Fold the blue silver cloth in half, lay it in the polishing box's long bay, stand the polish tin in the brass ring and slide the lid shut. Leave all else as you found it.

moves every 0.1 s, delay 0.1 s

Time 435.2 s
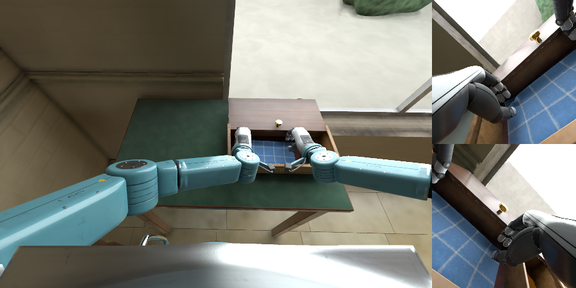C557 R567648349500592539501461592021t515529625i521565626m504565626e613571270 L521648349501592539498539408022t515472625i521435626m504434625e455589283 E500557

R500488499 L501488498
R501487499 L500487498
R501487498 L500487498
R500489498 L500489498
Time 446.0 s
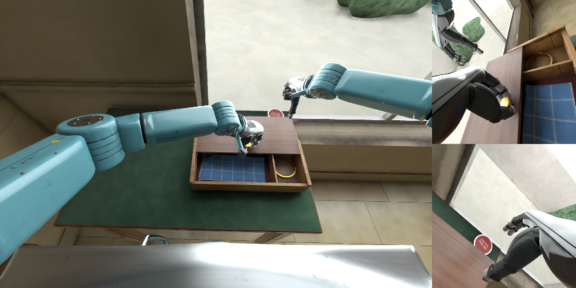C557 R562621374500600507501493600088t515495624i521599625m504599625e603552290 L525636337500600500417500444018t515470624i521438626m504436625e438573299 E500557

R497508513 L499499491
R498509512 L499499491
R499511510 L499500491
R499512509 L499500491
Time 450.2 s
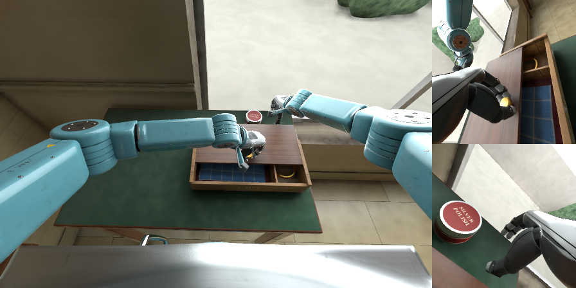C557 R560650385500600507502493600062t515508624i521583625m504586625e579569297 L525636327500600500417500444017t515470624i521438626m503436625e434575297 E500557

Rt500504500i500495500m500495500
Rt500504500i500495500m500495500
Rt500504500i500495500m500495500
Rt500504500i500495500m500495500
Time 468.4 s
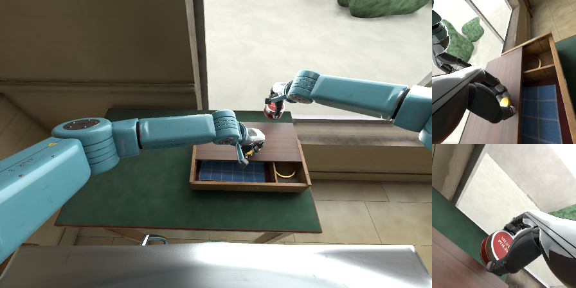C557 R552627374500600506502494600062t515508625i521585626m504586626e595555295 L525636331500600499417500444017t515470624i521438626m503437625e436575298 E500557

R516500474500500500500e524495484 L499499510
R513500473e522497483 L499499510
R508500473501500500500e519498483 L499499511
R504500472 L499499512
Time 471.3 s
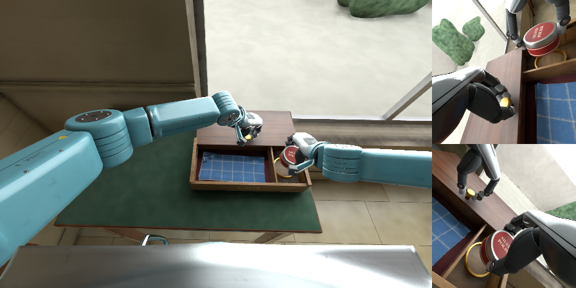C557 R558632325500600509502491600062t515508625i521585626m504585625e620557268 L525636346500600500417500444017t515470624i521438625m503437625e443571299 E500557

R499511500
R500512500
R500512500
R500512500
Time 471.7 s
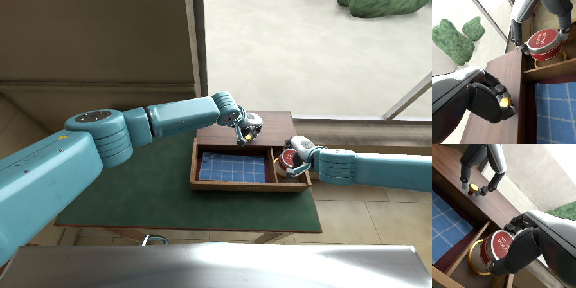C557 R558637325500600509502491600062t515508625i521585626m504585625e619560269 L525636346500600500417500444017t515470624i521438625m503437625e443571299 E500557

R500512500
R500510500
R500507500
R500505500
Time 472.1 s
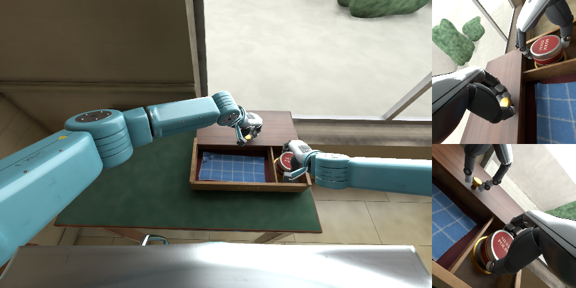C557 R558642325500600509502491600062t515508625i521585626m504585625e617562269 L525636346500600500417500444017t515470624i521438625m503437625e443571299 E500557

R500503500
hold
hold
hold
R500500500e500496503
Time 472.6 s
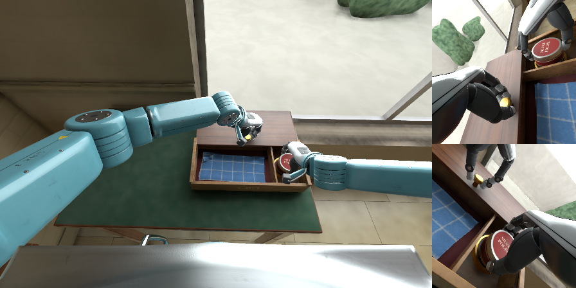C557 R558644325500600509502491600062t515508625i521585626m504585625e617563269 L525636346500600500417500444017t515470624i521438625m503437625e443571299 E500557

R500501500e499497503
R500502500
R499502500t499511500
R499502500
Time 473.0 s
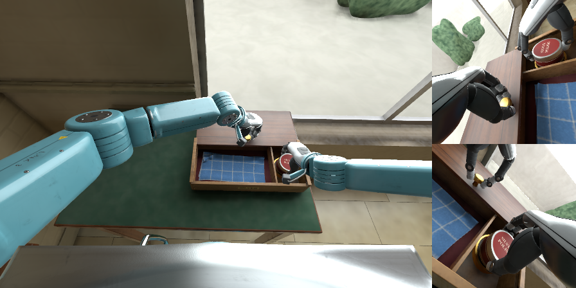C557 R559645325500600509502491600062t515508625i521585626m504585625e617563270 L525636346500600500417500444017t515470624i521438625m503437625e443571299 E500557

R500502500
R500502500
R500502500
R500503500
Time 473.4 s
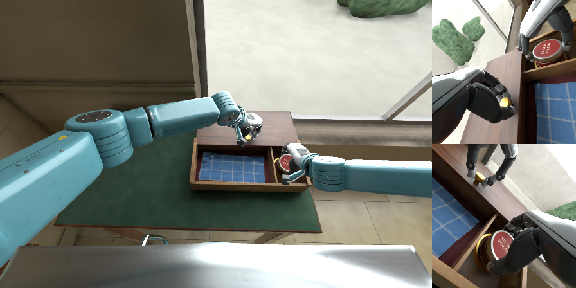C557 R559646325500600509502491600062t515508625i521585626m504585625e616563270 L525636346500600500417500444017t515470624i521438625m503437625e443571299 E500557

R500503500
R500502500
R500502500
hold
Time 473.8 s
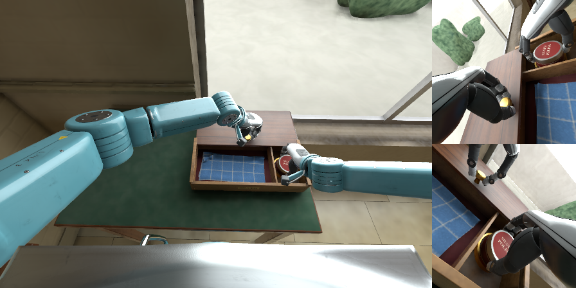C557 R559647325500600509502491600062t515508625i521585626m504585625e616564270 L525636346500600500417500444017t515470624i521438625m503437625e443571299 E500557

R500502500
R500502500
R500502500
R500502500
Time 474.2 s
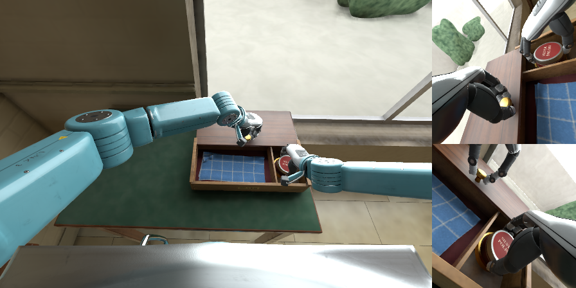C557 R559648325500600509502491600062t515508625i521585626m504585625e616564270 L525636346500600500417500444017t515470624i521438625m503437625e443571299 E500557

R500502500
R500503500
R500503500
R500499500 L500500500
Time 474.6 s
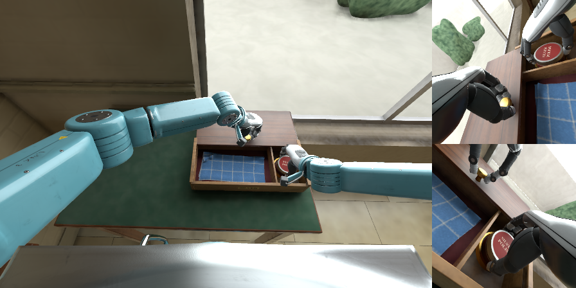C557 R559649325500600509502491600062t515508625i521585626m504585625e616565270 L525636346500600500417500444017t515470624i521438625m503437625e443571299 E500557

hold
hold
hold
hold
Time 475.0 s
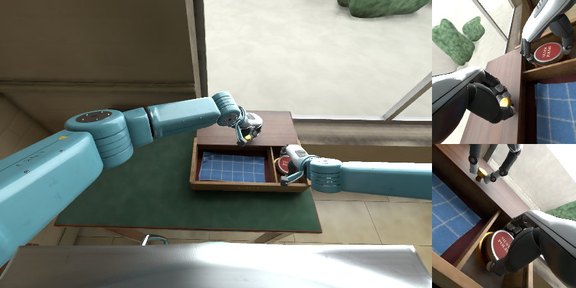C557 R559649325500600509502491600062t515508625i521585626m504585625e616565270 L525636346500600500417500444017t515470624i521438625m503437625e443571299 E500557

hold
R500500500t500508500i500497500m500496499 Lt500489497i499511496m501505498
R500500499t500502500i500499500m500499500 Lt500490497
Rt500499500i500501500m500501500
Rt500499500i500501500m500501500 Lt500488497
Rt500498500i500502500m500502500 Lt500486496i500512496
Rt500497500i500503500m500502500 Lt501484496i500513496m501506498
Rt500496500i500504500m500504500 Lt501483495i500513495
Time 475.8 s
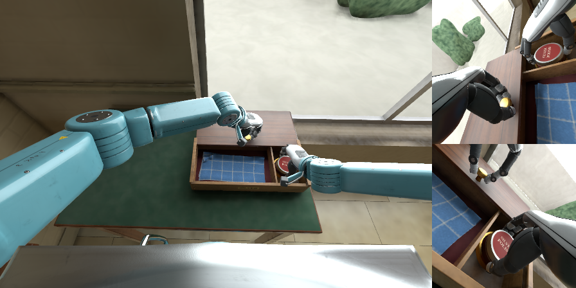C557 R559649325500600509502491600066t515506625i522587626m504588625e616565270 L525636346500600500417500444018t515471624i521439625m504437625e443571299 E500557

Rt500497500 Lt500486496i499512496
Ri500503500m500503500 Lt500490497i499510496m501505498
Rt500499500 Li499510497
hold
R499500500 Lt501487497
R499500499 Lt500489497
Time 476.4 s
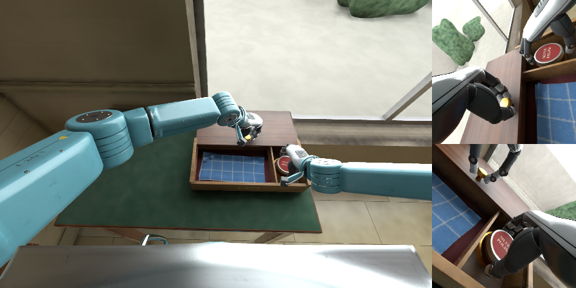C557 R559649325500600509502491600074t515503625i522592626m504592625e616565270 L525636346500600500417500444018t515471624i522439626m505436625e443571299 E500557

Lt501487497
R500499500 Lt501489497
R500497500
R500495500 Lm500505498
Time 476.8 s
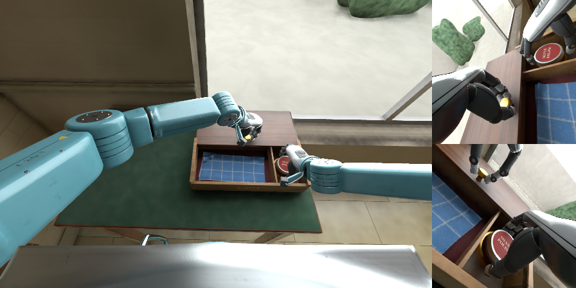C557 R558648324500600509502491600074t515502625i522592626m504592625e616565270 L525636346500600500417500444018t515471624i522439626m505436625e443571299 E500557

R500492500
R500489500
R500486500
R500484500
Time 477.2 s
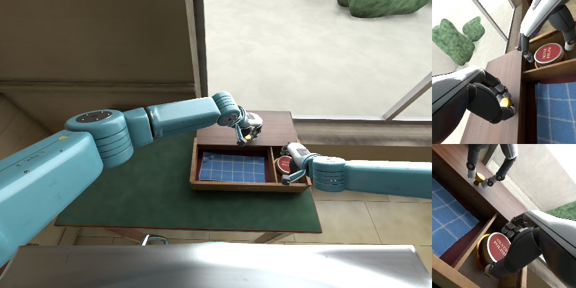C557 R559645324500600509502491600074t515502625i522592626m504592625e617563269 L525636346500600500417500444018t515471624i522439626m504436625e443571299 E500557

R500481500
R501479499
R502476499
R504474498
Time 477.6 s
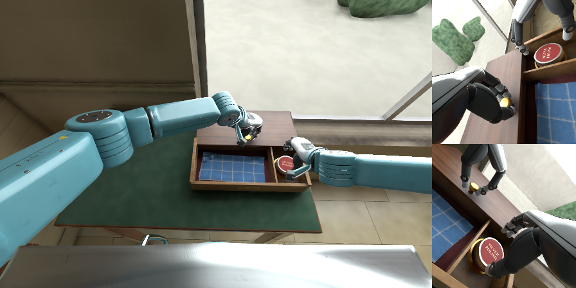C557 R559636324500600509502491600074t515502625i522592626m504592625e619560268 L525636346500600500417500444018t515471624i522439626m504436625e443571299 E500557

R507473497e509482493
R510474497
R515475496 Lt502488497
R520477494 Lt502489497
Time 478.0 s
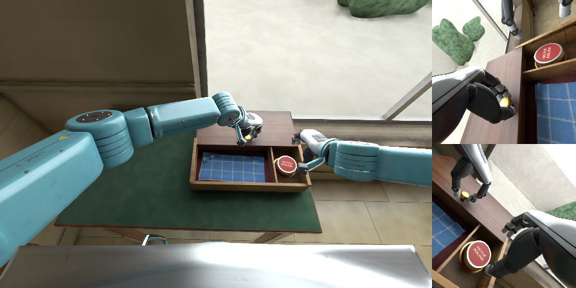C557 R562625323500600509502491600074t515502625i522592626m504592625e623553265 L525636346500600500417500444018t515471624i522439626m504436625e443571299 E500557

R522478494
R522480495
R522483495
R521485494
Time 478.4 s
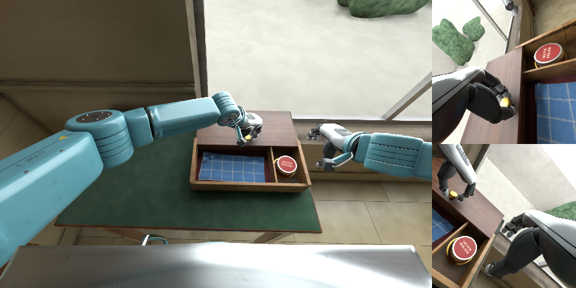C557 R572616321500600509502491600074t515502625i522592626m504592625e628546255 L525636346500600500417500444018t515471624i522439626m504436625e443571299 E500557

R517488495
R512491496
R507495498
hold
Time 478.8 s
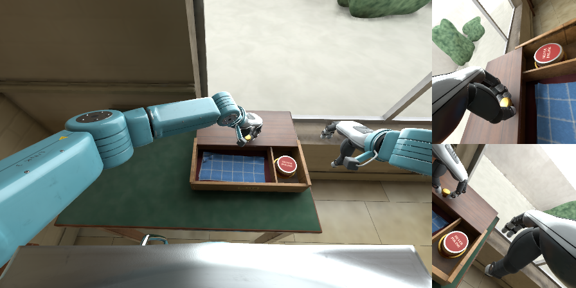C557 R578611319500600509502491600074t515502625i522592626m504592625e631542246 L525636346500600500417500444018t515471624i522439626m504436625e443571299 E500557

hold
hold
L499500498
L499500495
L499500492t502488497
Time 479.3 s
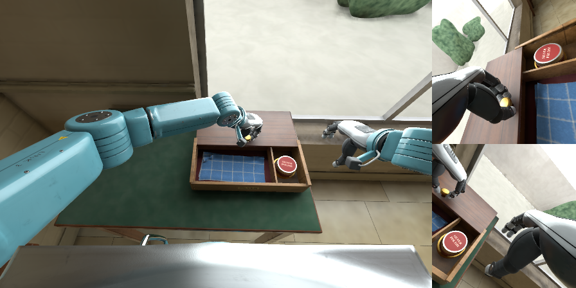C557 R578611319500600509502491600074t515502625i522592626m504592625e631541245 L525636345500600500417500444018t515470624i522439626m504436625e443571299 E500557

L499499490t502486497i498512496m500506498
L499499490t502488497i498510496
L499499489t502487497i499512496
L499499488t503485495i499513495m501507497
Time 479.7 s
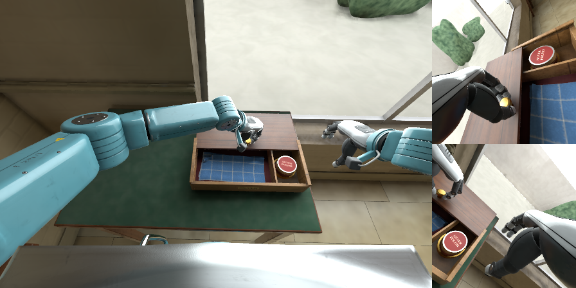C557 R578611319500600509502491600074t515502625i522592626m504592625e631541245 L525636341500600500417500444018t515470624i521438626m504436625e441572299 E500557

L498500487t503484495i499514495m501508497
L499500486
L499500485
L500500484
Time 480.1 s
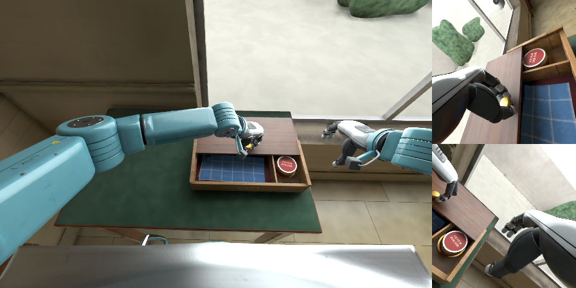C557 R578611319500600509502491600074t515502625i522592626m504592625e631541245 L525636336500600500417500444017t515469624i521439626m504436625e438574298 E500557

L500501484
L500500484t502488497i499512496m500507498
L499500483t502490498i499510497m500506498
L499497484t500493498i500508497m500508497
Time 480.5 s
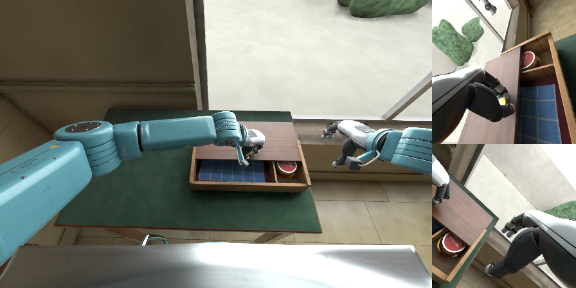C557 R578611319500600509502491600074t515502625i522592626m504592625e631541245 L525637329500600500417500444009t517464623i520444624m504436626e436576297 E500557

L499497485t499496498i500505498m501510495
L499497485t498496498i500504498m501512494e495500500
L499497485
L499496485t498494499i500504499m500514495
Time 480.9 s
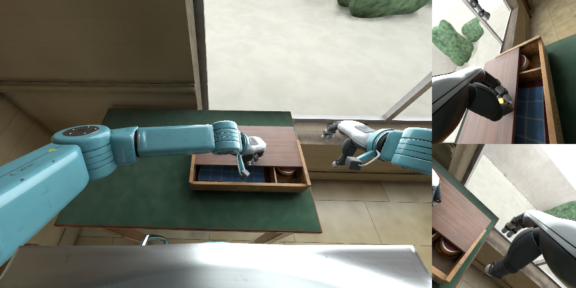C557 R578611319500600509502491600074t515502625i522592626m504592625e631541245 L525637322500600499417500444005t517461622i521448623m505436626e434577296 E500557

L500495486m500513494
L500495488m500513494
L500496489t499492497i500504499m500515493
L500496490t498493497i500505498m500513494
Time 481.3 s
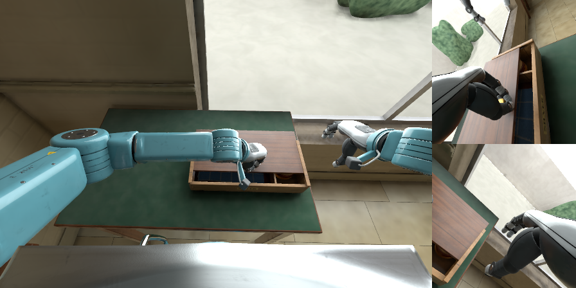C557 R578611319500600509502491600074t515502625i522592626m504592625e631541245 L525637317500600499417499444003t517461623i521449623m504437626e433579295 E500557

L500496491t500488496m500509497
L500496492i499505498
L500496493m501509497
L500497496i499506498
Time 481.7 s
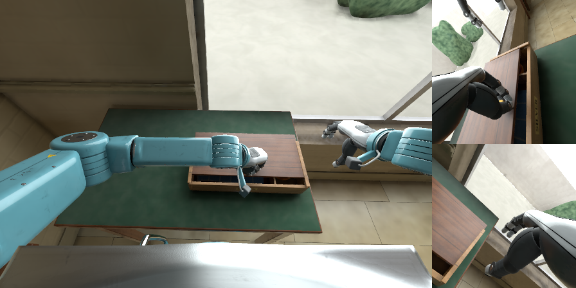C557 R578611319500600509502491600074t515502625i522592626m504592625e631541245 L525637313500600499417500444001t517459622i521449623m503437627e432580294 E500557

Lt500489496i500507498m501511496
hold
Li500508497
Lt500489496
L499497500i499509497m500511496
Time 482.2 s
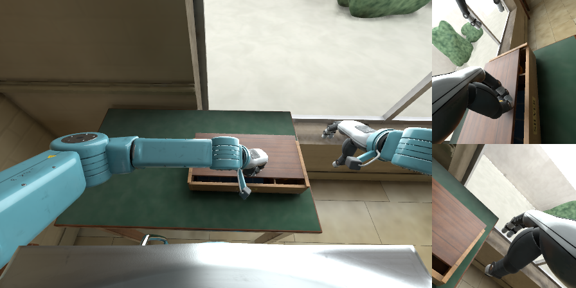C557 R578611319500600509502491600074t515502625i522592626m504592625e631541245 L525637312500600499417500444000t517458622i522449624m504438627e432580294 E500557

L499497499
L499498498t500488495
L499498498i498509496m501511495
L499498498m501511495
L499498498
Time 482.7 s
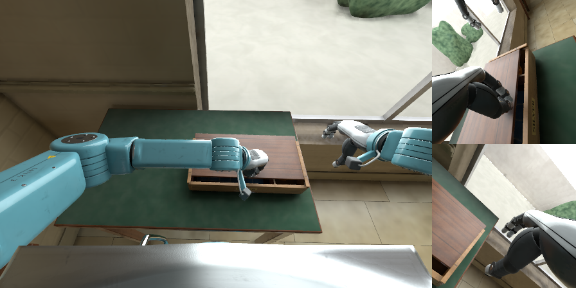C557 R578611319500600509502491600074t515502625i522592626m504592625e631541245 L525637311500600499417500444000t516458622i521450624m503439627e432581293 E500557

L499498497i500510496
L499498497
L499498497
L499498498
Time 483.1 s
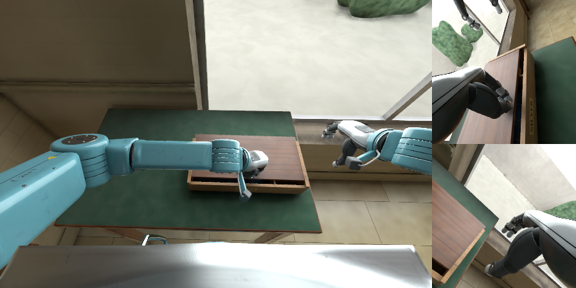C557 R578611319500600509502491600074t515502625i522592626m504592625e631541245 L525637310500600499417500444000t516458622i521450625m504440627e431581293 E500557

L499498498t501487495
L499498498
L499498498
L499498498
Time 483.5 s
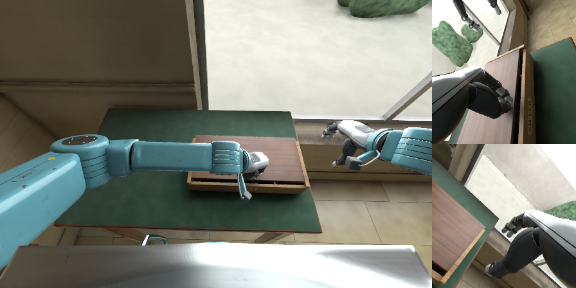C557 R578611319500600509502491600074t515502625i522592626m504592625e631541245 L525637309500600499417500444000t516458622i521450625m504440627e431581293 E500557

L498499498
L498499497m501511495
hold
L499498498
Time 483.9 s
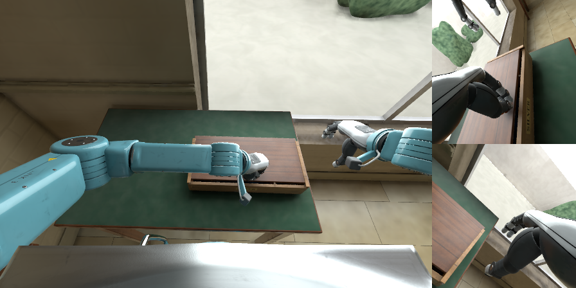C557 R578611319500600509502491600074t515502625i522592626m504592625e631541245 L525637308500600499417500444000t516458622i521450625m504440627e431582293 E500557

L499498498m500511495
L499498497
L500498497
L500498497
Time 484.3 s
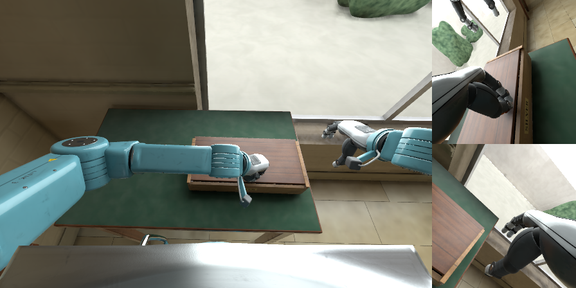C557 R578611319500600509502491600074t515502625i522592626m504592625e631541245 L525637307500600499417500444000t515458622i521450625m504441627e431582292 E500557

L499498498
L499498498
hold
hold
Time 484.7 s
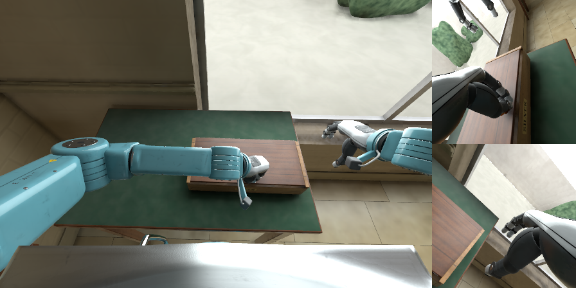C557 R578611319500600509502491600074t515502625i522592626m504592625e631541245 L525637306500600499417500444000t515458622i521450625m504442627e431582292 E500557

hold
L500500500
hold
hold
hold
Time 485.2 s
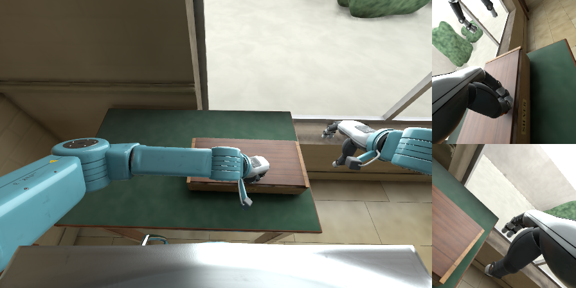C557 R578611319500600509502491600074t515502625i522592626m504592625e631541245 L525637306500600499417500444000t515457622i521450625m504444626e431583292 E500557

hold
Lt502493497i499505498m500503498
Lt501508501i500490501m500491500
Lt500523502i501474502m500481501
Lt500526502i501475501m500485500
Lt499520501i500482499m500485499
L500500500t500509500i499493499m500492499
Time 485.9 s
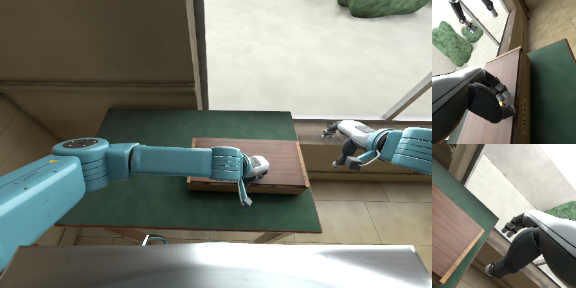C557 R578611319500600509502491600074t515502625i522592626m504592625e631541245 L525637306500600500417500444030t515474624i522429627m504430626e431583292 E500557

Lm500495500
hold
hold
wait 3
L500499500500498500500
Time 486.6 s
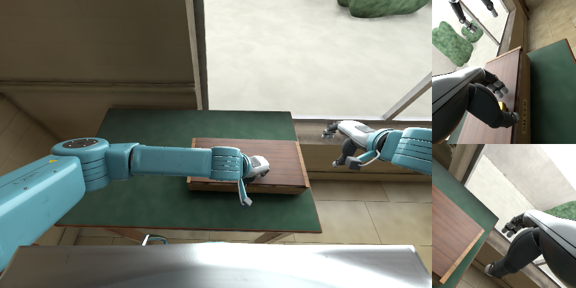C557 R578611319500600509502491600074t515502625i522592626m504592625e631541245 L525637306500600500417500444046t515484624i521422626m504422625e431583292 E500557

L499498501500496500500
L499498501500494500500
L499499502500492500500
L499500502500490500500
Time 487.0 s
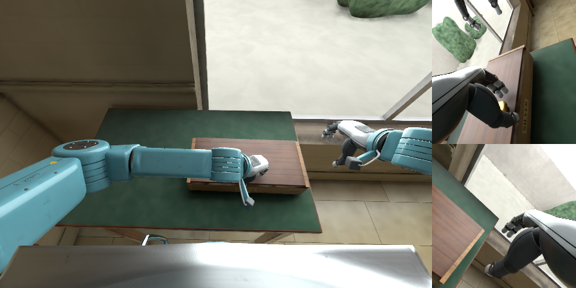C557 R578611319500600509502491600074t515502625i522592626m504592625e631541245 L524636307500600500421500438046t515484624i521422626m504422625e431583291 E500557

L499499502500488500500
L498499501500487500500
L498500501500486500500
L498500501500486500500
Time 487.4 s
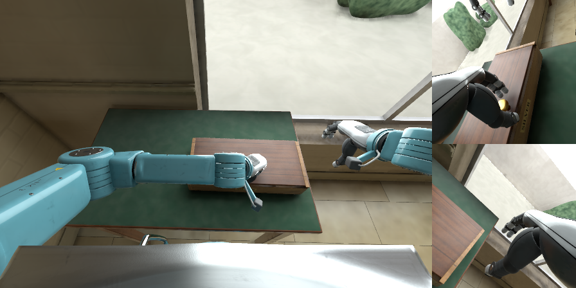C557 R578611319500600509502491600074t515502625i522592626m504592625e631541245 L524636308500600499434500425046t515484624i521422626m504422625e433586289 E500557

L498500501500486501500
L498500501501486501500
L498500500501486500500e508504496
L498499500500488500500
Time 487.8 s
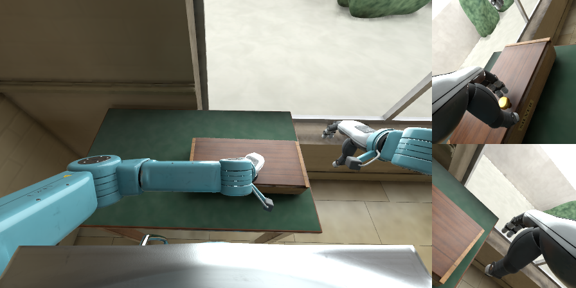C557 R578611319500600509502491600074t515502625i522592626m504592625e631541245 L523636308500600500451500413046t515484624i521422626m504422625e436589286 E500557

L498499500500489500500
L498500500500490500500
L499500500500492500500
L499500500500495500500
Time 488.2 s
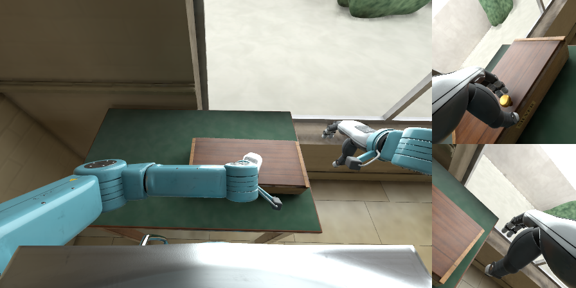C557 R578611319500600509502491600074t515502625i522592626m504592625e631541245 L522636308500600500465500406046t515484624i521422626m504422625e439591285 E500557

hold
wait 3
L500500499
L500500498
L500500498
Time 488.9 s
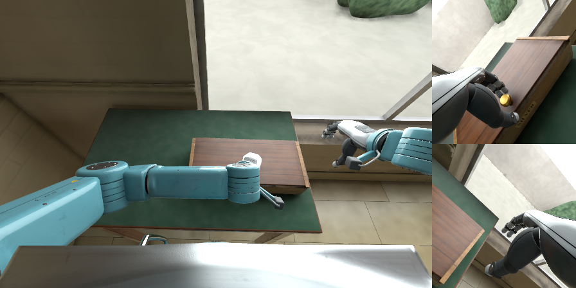C557 R578611319500600509502491600074t515502625i522592626m504592625e631541245 L522636308500600500468500405046t515484624i521422626m504422625e440592284 E500557

L500500498
hold
L500500498
L500500498
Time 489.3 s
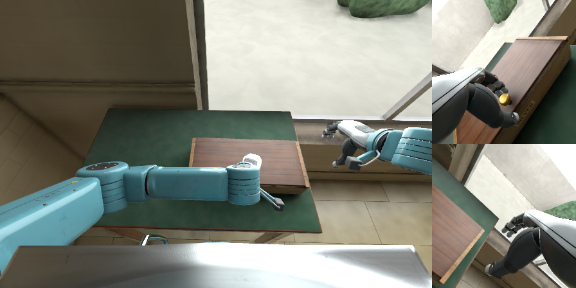C557 R578611319500600509502491600074t515502625i522592626m504592625e631541245 L522636307500600500468500405046t515484624i521422626m504422625e440592284 E500557

L500500498
L500500498m500501500
L500501498
L500501497m500502499
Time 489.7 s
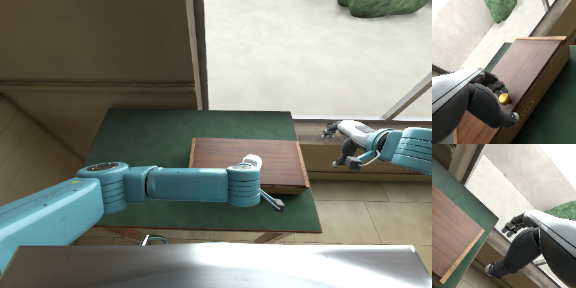C557 R578611319500600509502491600074t515502625i522592626m504592625e631541245 L522636306500600500468500405047t515484624i521422626m504421626e440592283 E500557

Lm500503499
L500500498
L500500498
L500500498
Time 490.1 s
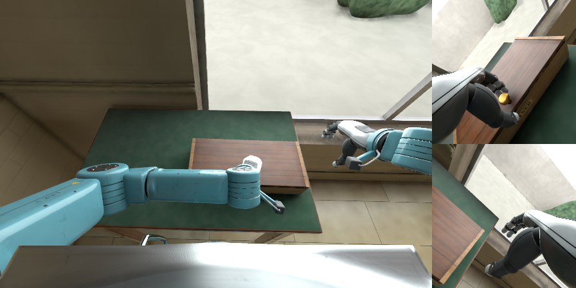C557 R578611319500600509502491600074t515502625i522592626m504592625e631541245 L522636306500600500468500405046t515484624i521422626m504422625e440592283 E500557

L500500498m500503500
hold
L500500498
L499499498
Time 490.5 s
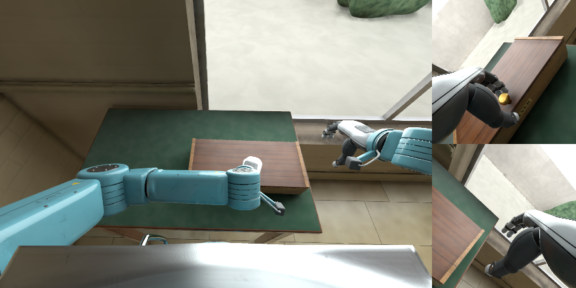C557 R578611319500600509502491600074t515502625i522592626m504592625e631541245 L522636305500600500468500405046t515484624i521422626m504422625e440592283 E500557

L499500497m500504499
R500500500 Li500501500
L500500497
L500500500m501505499
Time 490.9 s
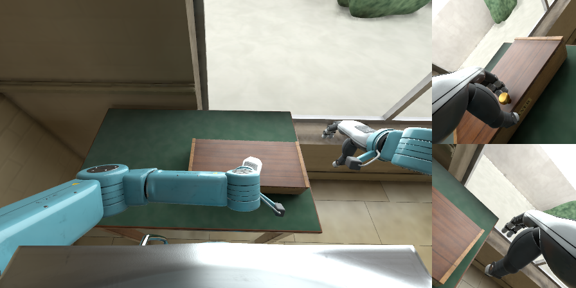C557 R578611319500600509502491600074t515502625i522592626m504592625e631541245 L522636304500600500468500405047t515484624i521422626m504421626e440593283 E500557

Lm501506499
hold
Li500502500
hold
Li500502499m500506498
L500500499t500506500i500495499m500500499
L500499500t500511500i500487499m501492499
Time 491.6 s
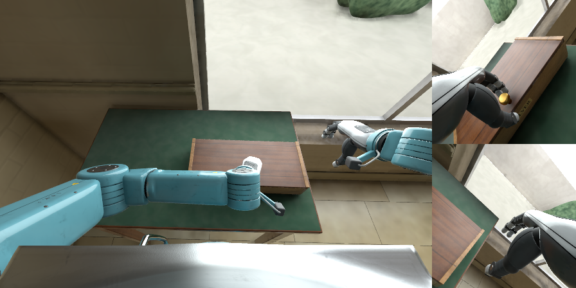C557 R578611319500600509502491600074t515502625i522592626m504592625e631541245 L522636305500600500468500405046t515484624i521423625m504422625e440593283 E500557

L500499502t500516500i500480500m501486500
L500498504t500518500m501478500
R500500500 L500496504t500515500i500490501m500483500
L499494504i500494500m499490500
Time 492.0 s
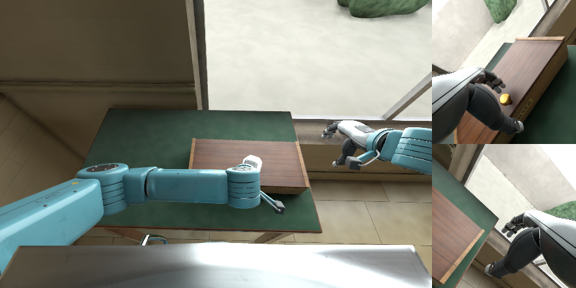C557 R578611319500600509502491600074t515502625i522592626m504592625e631541245 L522635306500600500467500405083t515502625i521404625m505405625e440592283 E500557

L499489503
L498483502
L497479502
L496476503
